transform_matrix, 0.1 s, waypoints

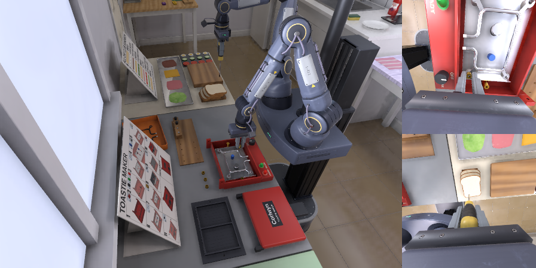R 320 -354 1110, 0 0 -100, 0 -100 0, 29. L 332 88 862, 0 0 -100, 100 0 0, 13. Base. Camera 662 840 1691, -14 -71 -69, -98 20 -1
right matrix: 1.000 -0.003 0.001 0.320 -0.003 -1.000 0.000 -0.354 0.001 0.000 -1.000 1.110; gripper: 0.029
left matrix: 0.003 1.000 0.002 0.332 1.000 -0.003 -0.003 0.088 -0.003 0.002 -1.000 0.862; gripper: 0.013
base: 0.000 0.000 0.000

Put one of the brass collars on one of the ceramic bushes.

right matrix: 1.000 -0.017 0.003 0.319 -0.017 -1.000 0.001 -0.354 0.003 -0.001 -1.000 1.110; gripper: 0.000
left matrix: 0.002 1.000 -0.001 0.332 1.000 -0.002 0.001 0.088 0.001 -0.001 -1.000 0.860; gripper: 0.000
